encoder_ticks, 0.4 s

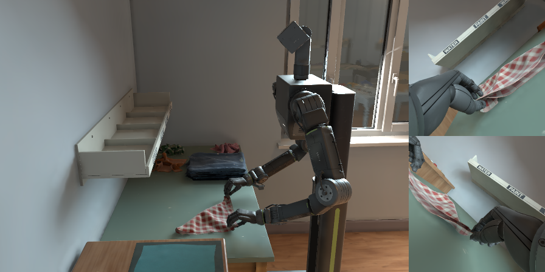R joints -30 4 -7 92 -38 21 33, 352 -111 32, 62 24 -75, 69 28 67, 0, tips 12 36 105, 17 43 106, 4 38 105, -10 38 102, -23 40 92. L joints -17 36 -47 93 -102 -43 130, 350 162 33, 66 -12 -74, -73 13 -67, 10, tips 13 -28 105, 18 -50 106, 3 -53 106, -11 -53 104, -25 -53 93. Torso joints 844. Base. Camera 453 1501 867, 0 -95 -31, -100 0 -2
1705,2095,1964,3092,1617,2290,2423,0,12,36,105,17,43,106,4,38,105,-10,38,102,-23,40,92,1860,2458,1508,3105,887,1560,3528,10,13,-28,105,18,-50,106,3,-53,106,-11,-53,104,-25,-53,93,844,0,0,2048

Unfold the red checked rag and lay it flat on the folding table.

1705,2095,1964,3093,1616,2290,2424,0,14,53,99,16,32,101,4,35,103,-10,39,102,-23,40,92,1839,2470,1505,3120,880,1544,3532,27,13,-20,105,17,-60,105,3,-59,106,-11,-59,102,-23,-61,92,844,0,0,2048
